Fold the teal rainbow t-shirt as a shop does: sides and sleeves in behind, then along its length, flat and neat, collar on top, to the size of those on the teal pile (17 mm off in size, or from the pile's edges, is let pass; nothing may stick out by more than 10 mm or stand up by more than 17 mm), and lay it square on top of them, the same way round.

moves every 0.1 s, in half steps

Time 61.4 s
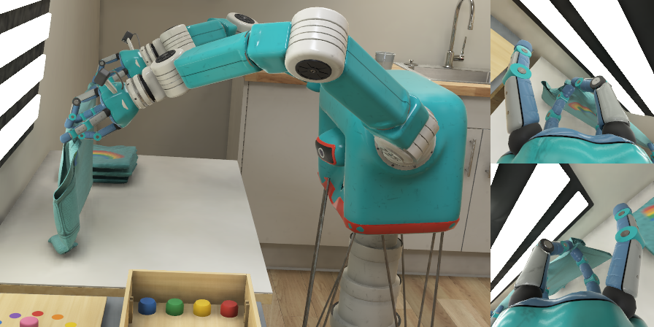C516 R421577670415552493552585505000t500492621i575500621m500505619r425500622e501545737 L429577569416553493447415495000t500507621i575500622m500496619r425500622e533527535

R541532502500500492500 L541532504500500492500
R539530504500500494500 L541530504500500492500
R538530506500500494500 L539528504502500494500
R537530503500500492500 L537528503502500494500
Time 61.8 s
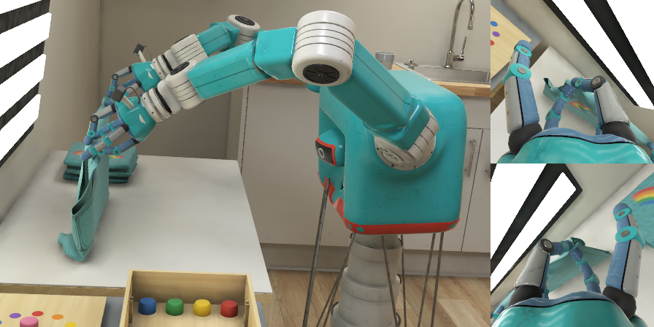C516 R429584670418557493557582504000t500492621i575500621m500505619r425500622e502547740 L438585570419558494442419494000t500507621i575500622m500496619r425500622e535528532

R535528503500500492500 L537528503500500492500
R532526504502500494500 L535524503500500494500e506500494
R530524503502500494500 L532522504500500494500e506498495
R529520503500500494500 L529520503502500494500e504502495
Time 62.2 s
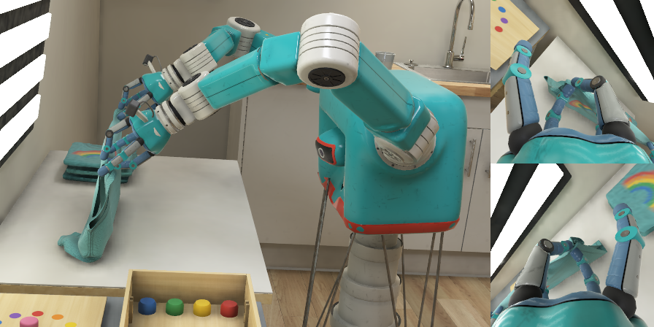C516 R436591671421561494561579505000t500492621i575500621m500505619r425500622e502548742 L445591571422562494438422494000t500507621i575500622m500496619r425500622e536528530

R527518502 L525518501501500496500e504502495
R523516501501500496500 L523516501499500496500e504502495
R520514502501500496500 L522512503499500496500
R516510501501500496500 L518510502501500496500
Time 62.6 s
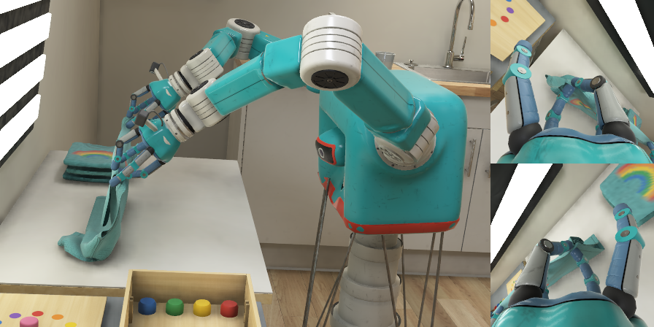C516 R441595671423564494563577505000t500492621i575500621m500505619r425500622e502549743 L450595571424565494436424494000t500507621i575500622m500496619r425500622e537529529

R510504503 L510504501
hold
R502498501
hold
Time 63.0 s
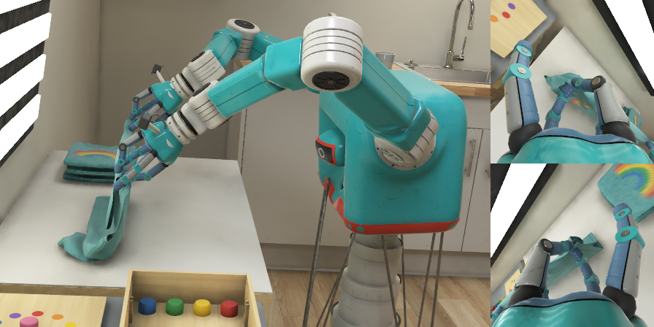C516 R443596671424564494564577505000t500492621i575500621m500505619r425500622e502549744 L451596571425565494435424494000t500507621i575500622m500496619r425500622e538529528

hold
hold
hold
hold
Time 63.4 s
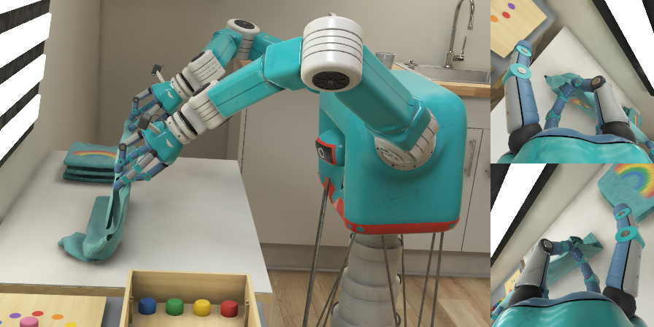C516 R442596671424564494564577505000t500492621i575500621m500505619r425500622e502550743 L451596571425565494435424494000t500507621i575500622m500496619r425500622e538529528

hold
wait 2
R510498501 L510498501
R520500502499500497500 L520500502501500498500
R527502502 L527500502
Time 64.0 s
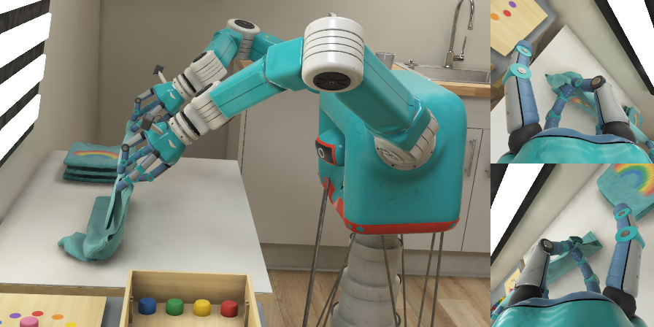C516 R444597671424565494565576505000t500492621i575500621m500505619r425500622e502549744 L453597572425566495434425494000t500507621i575500622m500496619r425500622e538529528

R530504503501500496500 L530502503499500496500
R534506504502500494500 L533506502499500496500
R537508503 L537508503499500496500e511496493
R539512502499500496500 L541512502502500494500e513496493
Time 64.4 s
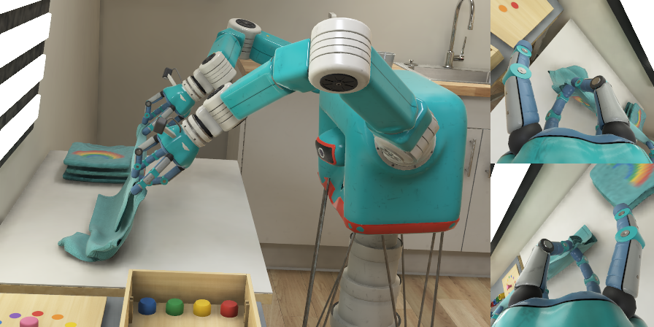C516 R451598672426567494567574506000t500492621i575500621m500505619r425500622e503549745 L460599572427568494432427494000t500507621i575500622m500496619r425500622e541529526

R541514504500500494500 L541512504502500494500
R541516504502500494500 L541514504500500494500
R539516504502500494500 L541516504500500494500
R539522504500500494500 L541520504500500494500
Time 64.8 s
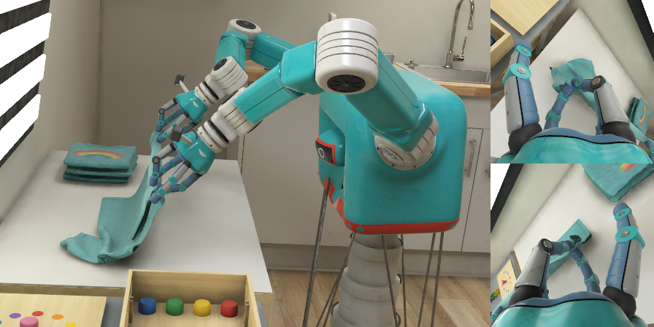C516 R460603673429570494570571506000t500492621i575500621m500505619r425500622e503550746 L469603573430571495429430494000t500507621i575500622m500496619r425500622e543529524

R539524504500500494500 L539524504500500494500
R537526503502500494500 L537526503502500494500
R535526503502500494500 L535526503502500494500e499506497
R531526501500500494500 L532526504500500494500e496504501
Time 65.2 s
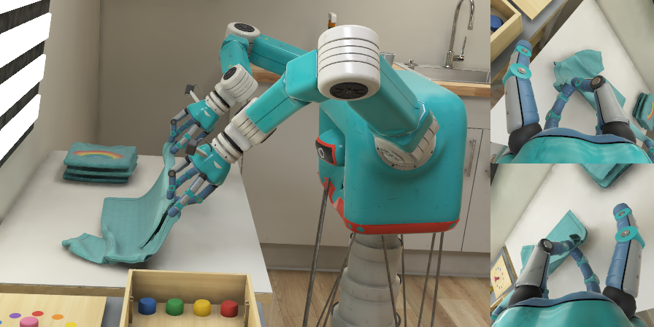C516 R467608673432573495573568506000t500492621i575500621m500505619r425500622e502552747 L476608573433574495426433493000t500507621i575500622m500496619r425500622e543531522

R529526503500500494500 L528524505499500496500e494508500
R524526503 L525524501501500496500e494510498
R520522502501500496500 L523522501501500496500
R516518501 L518518502501500496500
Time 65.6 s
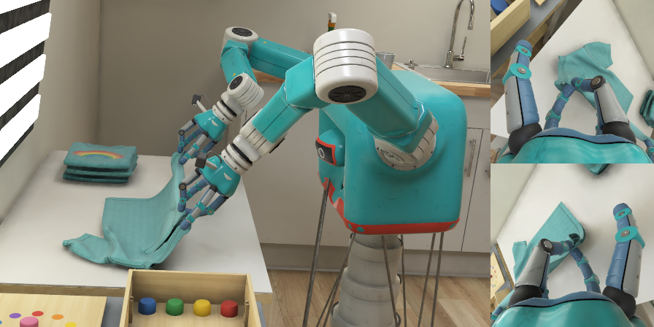C516 R473615674435576495576565506000t500492621i575500621m500505619r425500622e502555746 L482615574436577496424436493000t500507621i575500622m500496619r425500622e542533522

R515516500501500498500 L514514502
R510508501 L510508501
R504500501
hold
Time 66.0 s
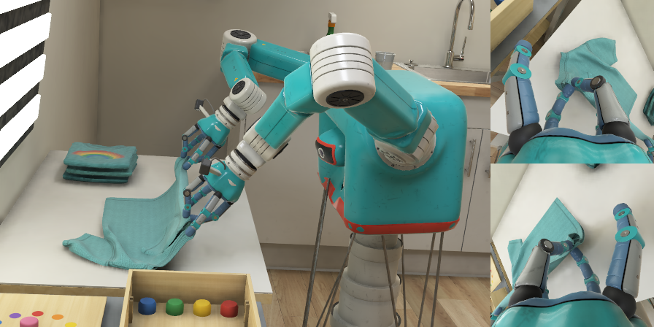C516 R475617674436576495576564506000t500492621i575500621m500505619r425500622e501557746 L484617574437577496423437493000t500507621i575500622m500496619r425500622e541534522

hold
hold
hold
hold
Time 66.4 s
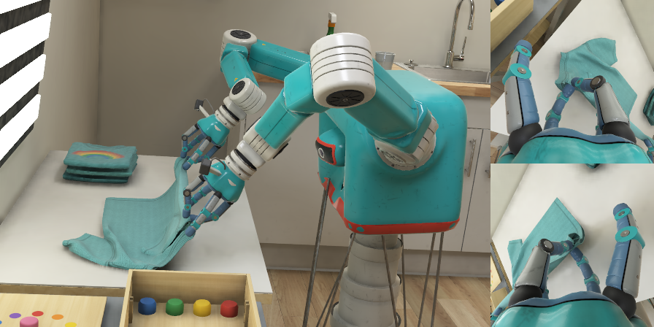C516 R475617674436576495576564506000t500492621i575500621m500505619r425500622e501557746 L484617574437577496423437493000t500507621i575500622m500496619r425500622e541534522

hold
hold
hold
R508502502499502497500 L503500499498500499500
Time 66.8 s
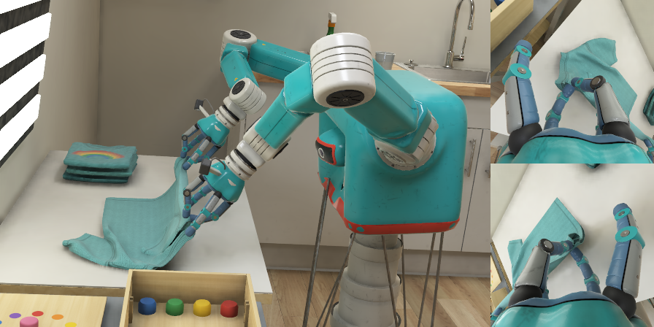C516 R475617674436576495576564506000t500492621i575500621m500505619r425500622e501557746 L484617574437577496423437493000t500507621i575500622m500496619r425500622e541534522

R516506503499502496500 L505504497496502499500e497508497
R520510504500500494500 L513508500497502497500e498516493
R520514502500500494500 L518512502500500494500e499516491
R522516503500500492500 L521516500500498492500
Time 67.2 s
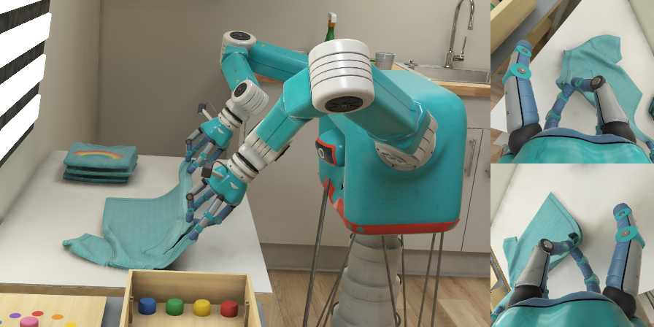C516 R478620674439579495579562505000t500492621i575500621m500505619r425500622e501558746 L485619574438579495422438495000t500507621i575500622m500496619r425500622e541537521

R522518503502500492500 L523518501500500492500
R525522501500500492500 L527522502500500492500
R527524502501500490500 L527524502500500492500
R527526502501500490500 L527524502501500490500
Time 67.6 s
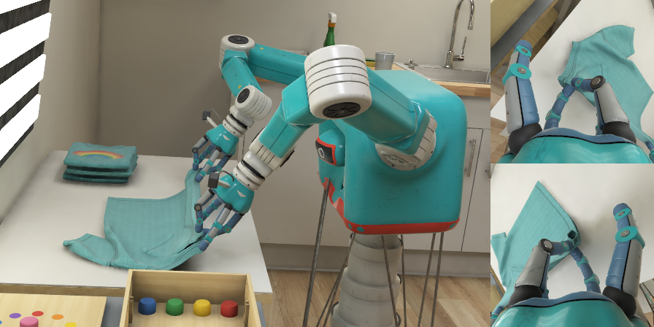C516 R484625675444583496583556506000t500492621i575500621m500505619r425500622e500561746 L491625574444583495418444494000t500507621i575500622m500496619r425500622e540539520

R527526502501500490500 L527526500502500488500
R527528502501500490500 L527526502502500488500
R526526504501500490500 L527526502501500490500e487506507
R524526503502500488500 L527526502501500490500
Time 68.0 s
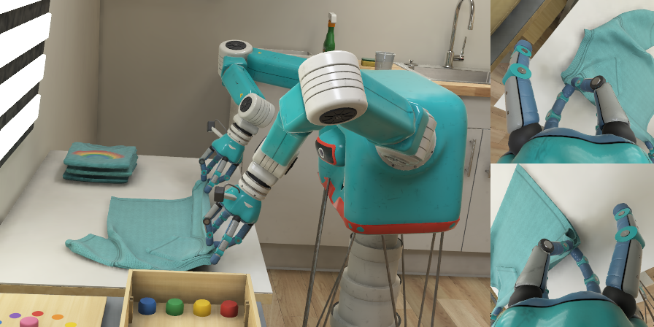C516 R489631675450587496586550506000t500492621i575500621m500505619r425500622e500565745 L496630575451587496413450493000t500507621i575500622m500496619r425500622e538541521

R525526501502500488500 L523526501501500490500
R523526501501500490500 L521526500501500490500
R518524502500500492500 L518522502500500492500
R516520503500500492500 L518520502500500492500
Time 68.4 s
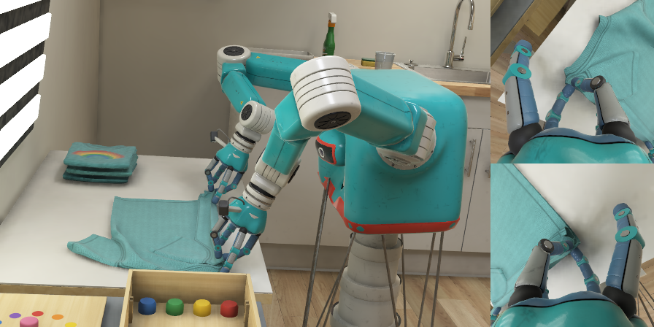C516 R494638676458591497591542507000t500492621i575500621m500505619r425500622e499568744 L501637575458591497410458493000t500507621i575500622m500496619r425500622e535544521

R514516502500500494500 L516516501500500492500
R513514500500500494500 L513514500500500494500
R510510501 L510510501499500496500
R506504502501500498500 L506504500
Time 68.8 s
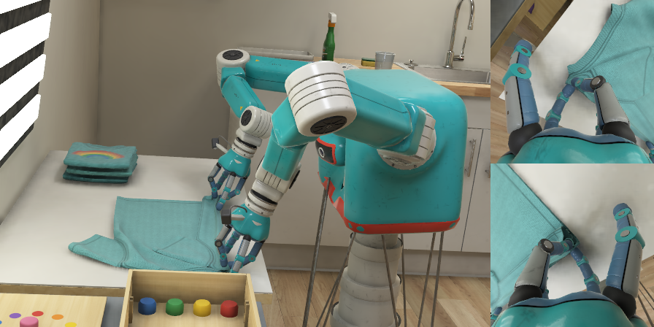C516 R497642676462593497592538507000t500492621i575500621m500505619r425500622e499571744 L504641575462593497408462493000t500507621i575500622m500496619r425500622e534546522

R504500501
L502498501
hold
Lt500478482i501500499m500528473
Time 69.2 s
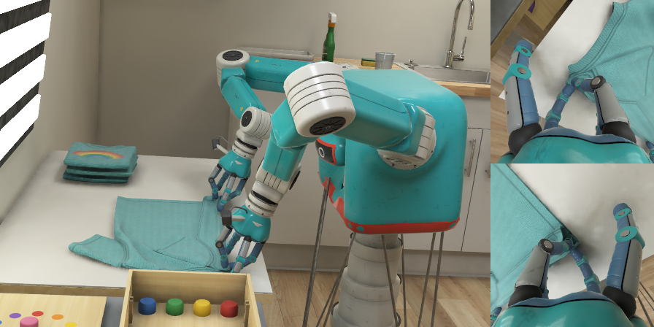C516 R497642676463593497592537507000t500492621i575500621m500505619r425500622e499571744 L504642575463593497408462493000t500507621i575500622m500496619r425500622e534546522

R502496501t500517488i505500498m500477482r495500497 L500496500t500483488i506500497m500522483r494500497
R502494501t500503497i513500493m500495497r487500493 L500494500501500498500t500497497i513500493m500504497r486500492
R502492501499500496500t500491502i516500490m500511503r485500491 L503492499501500496500t500510502i514500492m500487504r485500491
R502490501500500492500i513500491m500512504 L503492499500500494500t500509503i511500493m500487505r489500493
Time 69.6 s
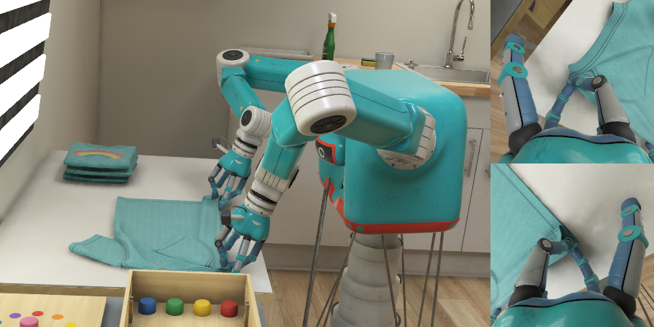C516 R497642676464593497593536507003t500490621i586500616m500507620r414500616e499570745 L504641575464593497407464493001t500510621i585500617m500495619r414500616e534545522

R503492499500500492500t500486503i510500492m500518504r490500492e500486500 L502492501500500492500t500514503i511500492m500481505r490500492e500484508
R503492499501500490500t500492501m500510502 L502492501501500490500t500508501m500489502
R502488501502500488500t500496500i504500497r495500496 L503488499500500487500t500504500m500494500
R502484501500500487500t500499500m500502500 L504484501500500487500t500502500e507490498
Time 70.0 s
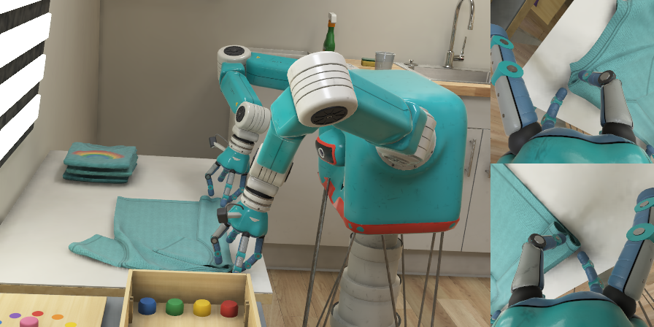C516 R498640676471596498596529507030t500478623i595500609m500521623r405500609e499567745 L505640575471596497404471493029t500522623i596500609m500479623r405500609e535541523

R502478501500500487500t500499500 L502478501502500488500t500501500m500499500e511488497
R500468500500500485500t500497500m500503500 L501470498502500486500t500503500m500497500
R498460499502500486500 L496460499500498485500
R496456499502500488500 L494456500500498487500
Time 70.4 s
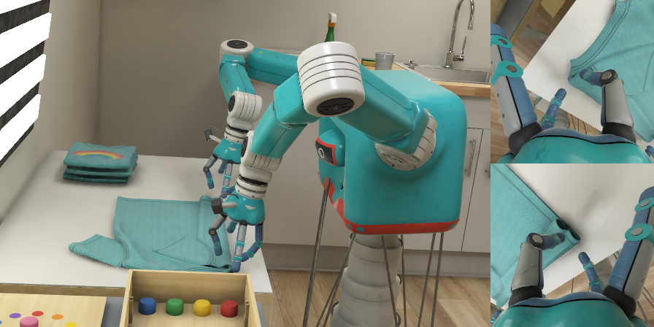C516 R498635676480598498598520507033t500476623i596500608m500523623r404500608e500563746 L505635575480598498402480493033t500524623i596500609m500477623r404500608e538537523

R494458498501500490500 L493458502501500490500
R492460500500500492500t500499500m500501500 L491460501502500492500t500501500m500498500
R487456500500500492500 L487458502500500494500m500499500
R484450499500500492500t500498500m500502500 L480452502500500492500t500502500m500498500
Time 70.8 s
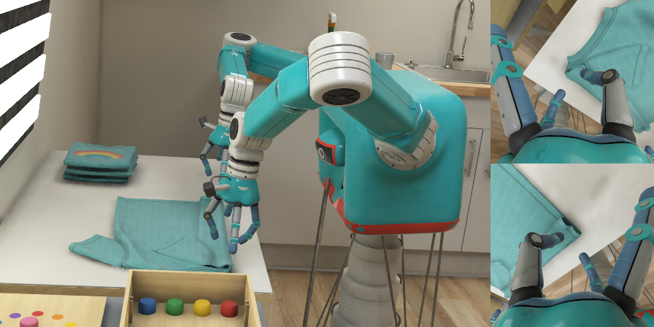C516 R495625676488599499599512508037t500475623i596500608m500525623r404500608e502558747 L503625575488599499401488492037t500525623i596500609m500475623r404500608e540533523

R478448497500500492500t500499500 L476448503501500490500t500501500
R471446497500500492500m500501500 L472448504501500490500e498480514
R467444498500502492500 L465448506500500492500
R463446499500500494500 L458448506500500494500
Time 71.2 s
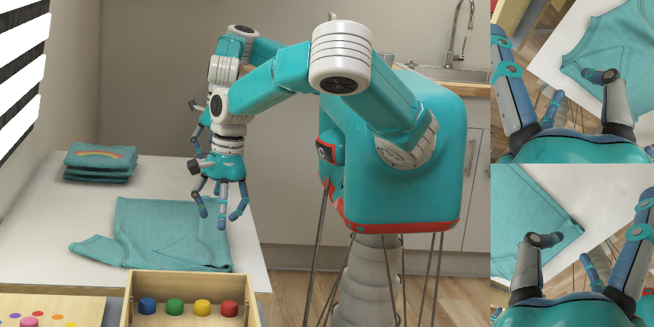C516 R489614675495600499600505507039t500474623i596500608m500526623r404500608e502553747 L496614577495600500400495492039t500526623i596500609m500474623r404500608e540529526

R455450496500500494500 L452452506499500496500
R451454497 L450456507499500496500
R448458498501500496500 L447460509
R449464497e496488480 L449466509501500498500
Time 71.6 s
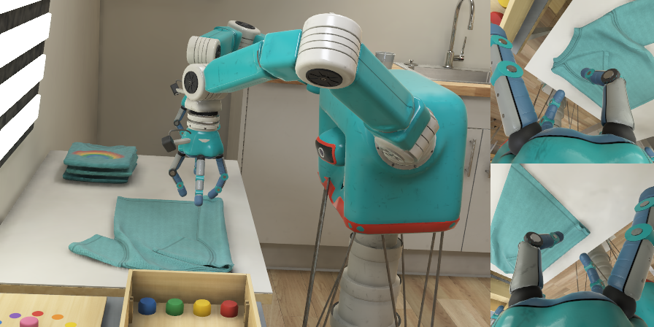C516 R478604675499600500600501507039t500474623i596500608m500526623r404500608e502550744 L485604578499600499400499492039t500526623i596500609m500473623r404500608e536528531

R455470496501500498500e497488482 L456472507501500498500
R463476499501500498500 L462478507499500497500
R479486500 L478486504
R494494500 L496494501500500500500
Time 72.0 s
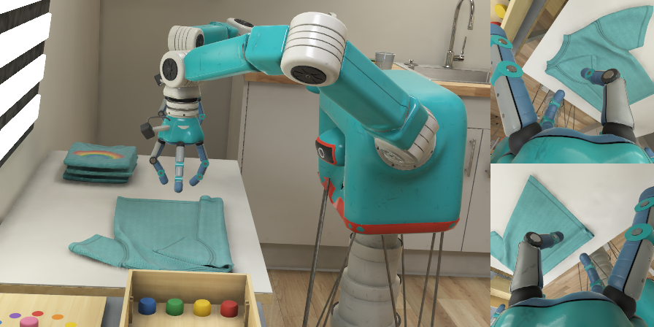C516 R470600675501600500600499507039t500474623i596500608m500526623r404500608e501549740 L477600580501600499400501492039t500526623i596500609m500473623r404500608e531529535

hold
L502496501
B501500500
B510500500
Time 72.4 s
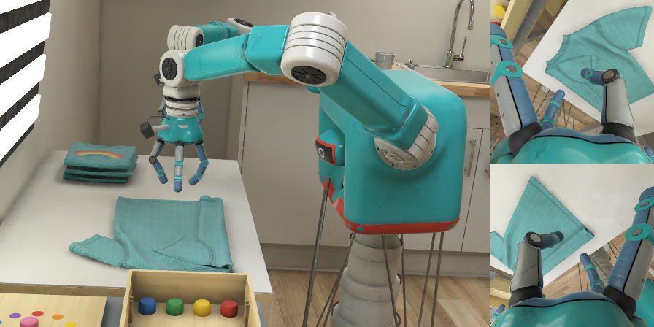C516 R470600675500600500600500507039t500474623i596500608m500526623r404500608e501549740 L477600580500600500400500492039t500526623i596500609m500473623r404500608e531529535

B523500500
B531500500
B531500500
B520500500
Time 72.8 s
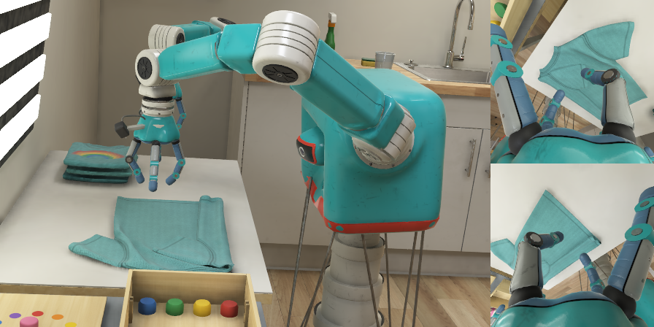C516 R459600674500600500600500507039t500474623i596500608m500526623r404500608e489549739 L466600579501600500400501492039t500526623i596500609m500473623r404500608e519529534

hold
hold
hold
hold
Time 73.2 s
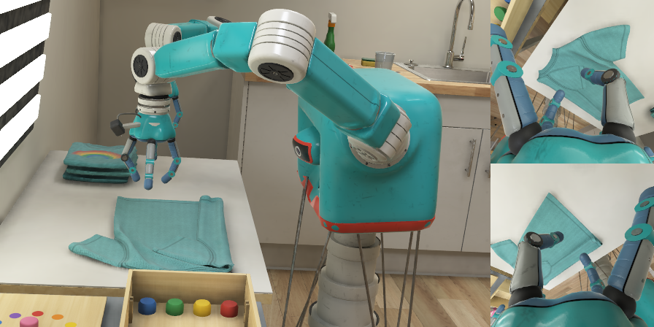C516 R456600673500600500600500507039t500474623i596500608m500526623r404500608e487549739 L463600579500600500400500492039t500526623i596500609m500473623r404500608e518529534

hold
hold
hold
hold
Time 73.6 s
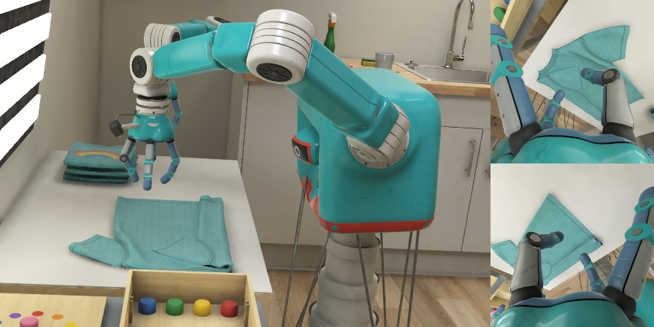C516 R456600673500600500600500507039t500474623i596500608m500526623r404500608e487549739 L463600579500600500400500492039t500526623i596500609m500473623r404500608e518529534

R492506498 L486504504
R482514497t500501500m500498500 L472510510t500499500m500501500
R474524496m500499500 L462516513
R472528495m500499500 L456520513
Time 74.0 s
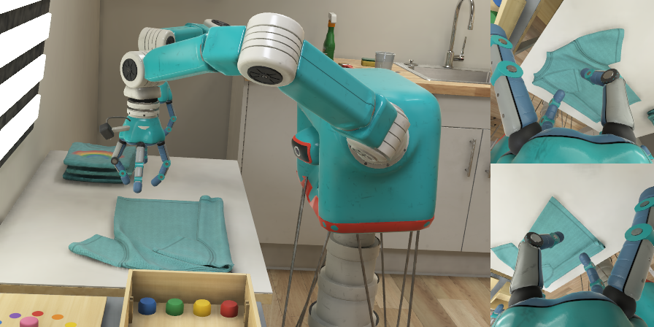C516 R452603673500600500600500507038t500474623i596500608m500525623r404500608e486551737 L458602580501600500400501492038t500526623i596500609m500474623r404500608e513531538

R473530494t500501500 L454524513m500501500
R471534493t500500501m500499500 L452530514t500499500
R471538493t500504499i499500501m500494498r501500501 L451534516t500495498i499500501m500507498r501500501
R473540494t500502500i500500501m500498500r499500500 L451538516t500498500i500500499m500502500r499500500
